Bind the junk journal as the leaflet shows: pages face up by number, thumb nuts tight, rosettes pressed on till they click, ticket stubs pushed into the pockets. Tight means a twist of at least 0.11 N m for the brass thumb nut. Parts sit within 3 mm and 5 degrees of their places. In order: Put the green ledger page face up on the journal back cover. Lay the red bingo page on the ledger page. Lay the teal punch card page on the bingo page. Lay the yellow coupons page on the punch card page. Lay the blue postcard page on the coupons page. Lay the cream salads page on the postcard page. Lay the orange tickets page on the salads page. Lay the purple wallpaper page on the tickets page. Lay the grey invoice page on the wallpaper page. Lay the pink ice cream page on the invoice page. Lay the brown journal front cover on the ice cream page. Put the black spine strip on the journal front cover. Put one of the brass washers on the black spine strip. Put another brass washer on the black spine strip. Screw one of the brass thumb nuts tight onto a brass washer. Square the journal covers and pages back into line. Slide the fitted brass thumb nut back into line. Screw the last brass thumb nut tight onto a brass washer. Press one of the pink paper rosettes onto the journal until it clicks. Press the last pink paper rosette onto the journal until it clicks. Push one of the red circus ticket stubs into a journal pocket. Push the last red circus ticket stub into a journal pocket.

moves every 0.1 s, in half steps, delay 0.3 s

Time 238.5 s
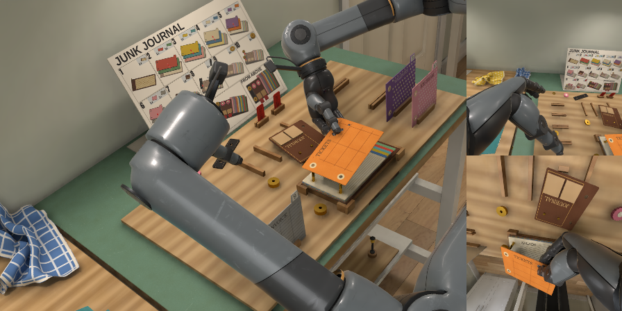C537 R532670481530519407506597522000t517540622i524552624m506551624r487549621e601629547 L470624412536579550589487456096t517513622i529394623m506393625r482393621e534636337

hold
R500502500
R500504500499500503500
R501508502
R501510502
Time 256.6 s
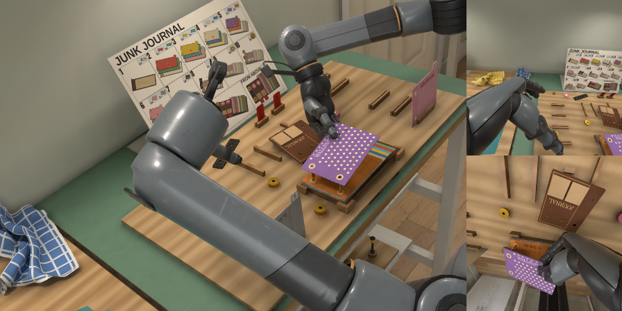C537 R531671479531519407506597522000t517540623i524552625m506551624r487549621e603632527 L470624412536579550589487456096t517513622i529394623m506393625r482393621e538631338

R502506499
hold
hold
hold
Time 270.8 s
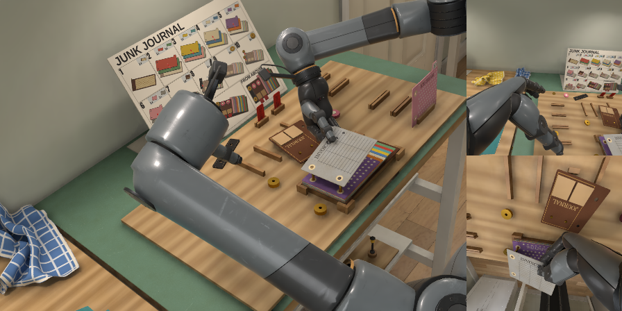C537 R529672478531521407507597524000t517540623i524552625m506551624r487549620e601631525 L470624412536579550589487456096t517513622i529394623m506393625r482393621e538631338

hold
hold
hold
hold
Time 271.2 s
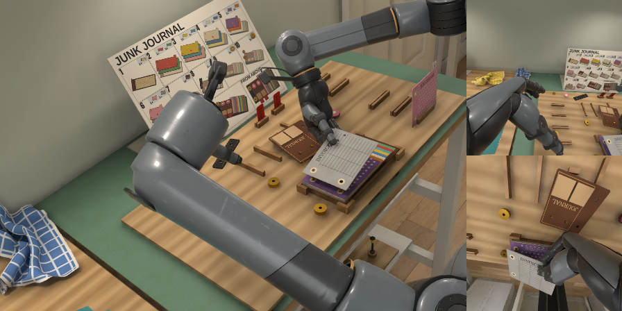C537 R530674478532523408507596527000t517540623i524552625m506551624r487550620e600631525 L470624412536579550589487456096t517513622i529394623m506393625r482393621e538631338

R500500500501502502500
hold
R501502502
R501504502
R500506500
R500506500502500499500
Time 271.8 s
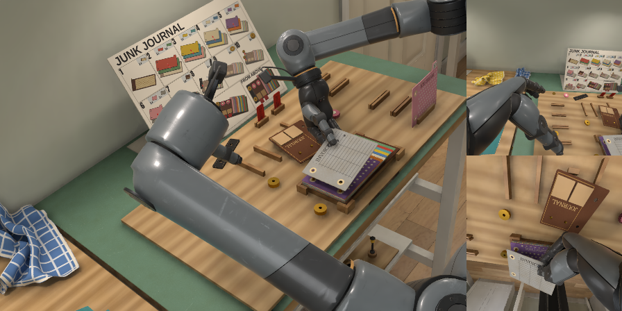C537 R529674478531524408506596527000t517540623i524552625m506551624r487550620e601631525 L470624412536579550589487456096t517513622i529394623m506393625r482393621e538631338

R500504500503500498500
R499500498505500497500
R499500498505500497500
R500500500504500495500
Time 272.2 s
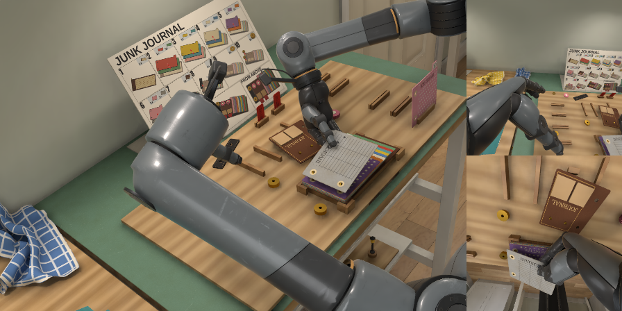C537 R529675478532525409507596529000t517540623i524552625m506551624r487550620e601631525 L470624412536579550589487456096t517513622i529394623m506393625r482393621e538631338

R502500499
R499500498503500498500
R500500500
hold
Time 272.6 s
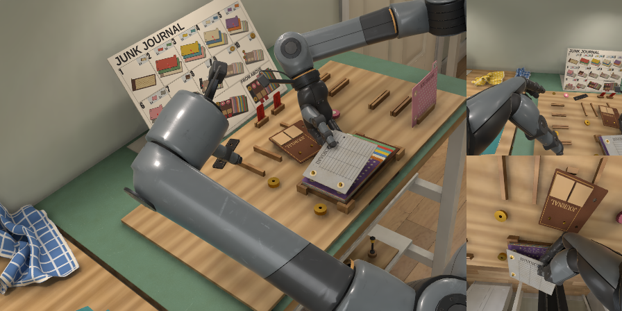C537 R529675477532526409510595531000t517540623i524552625m506551624r487550620e599630524 L470624412536579550589487456096t517513622i529394623m506393625r482393621e538631338

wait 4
R500498500t503519492i499486494m500496498r500498499
Rt500499500i500499500m500499500r500499500
R498496501i500501500m500501500r500501500
R498496504t500499500i500501500m500502500r500502500
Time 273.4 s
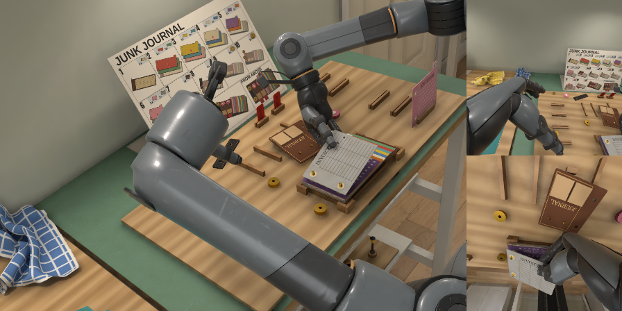C537 R529675477533527409510594532000t517540623i524552625m506551624r487550620e599630523 L470624412536579550589487456096t517513622i529394623m506393625r482393621e538631338

R497494509t500501500m500501500r500501500
R494492519t500500499m500501500r500501500
R493490525t500495500i501508499m500507500r499508500
R492490527t500493500i501510499r499509500
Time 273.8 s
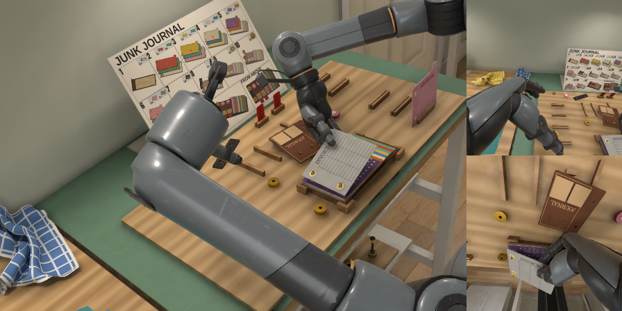C537 R529674478533527409510594532000t517537623i524554626m506553624r487551620e599629523 L470624412536579550589487456096t517513622i529394623m506393625r482393621e538631338

R489492527t500495500i501508498
R489492527t500499500i500502499
R489492527t500502500i500498500
R491490526
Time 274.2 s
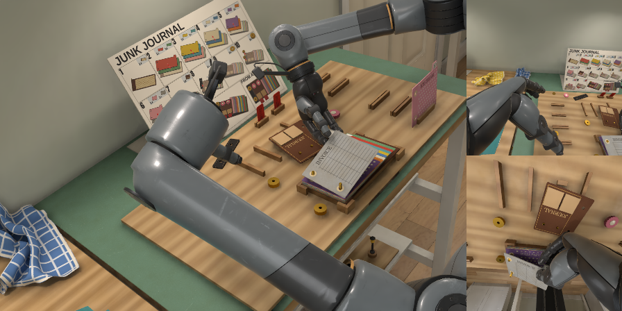C537 R527672484532527409510594532013t517532623i525562624m506559624r486559620e597628522 L470624412536579550589487456096t517513622i529394623m506393625r482393621e538631338

R493492522
R496496515
R497498507
R499498503
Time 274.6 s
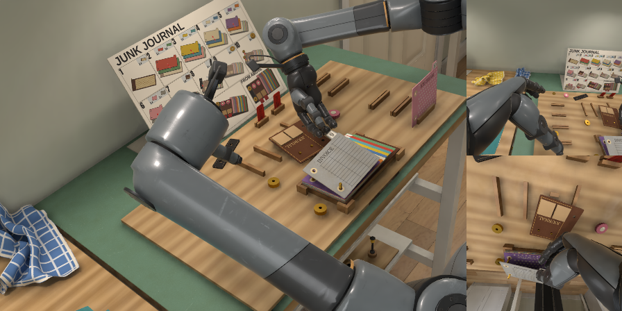C537 R525670490533527409510594532010t517533623i525561624m506560624r486560620e595627519 L470624412536579550589487456096t517513622i529394623m506393625r482393621e538631338

hold
hold
R500496500501500502500t500499500m500501500r500501501
R500492500503500505500t500498500i500502500m500502500r500502501
R500482500507498507500
